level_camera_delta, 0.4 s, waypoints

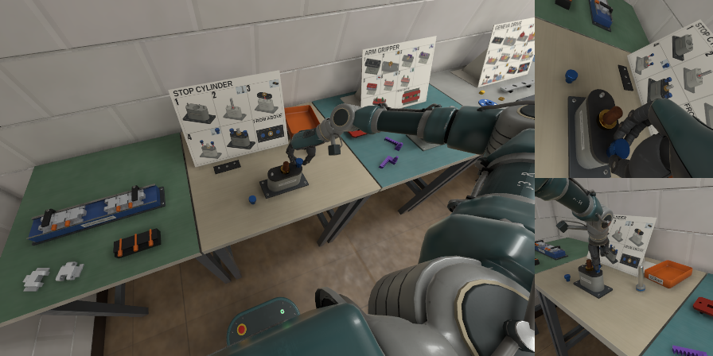R 112 547 457, 1 100 0, -96 1 28, 18, tips 17 30 124, 24 63 125, 6 64 125, -10 43 56, -22 42 51. Base. Head -20 55. Camera 671, 0 82 57, 100 0 0

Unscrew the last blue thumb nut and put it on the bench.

R501501502499412501486t498517494i499493498m500492497r500500500l501499501 B500499500
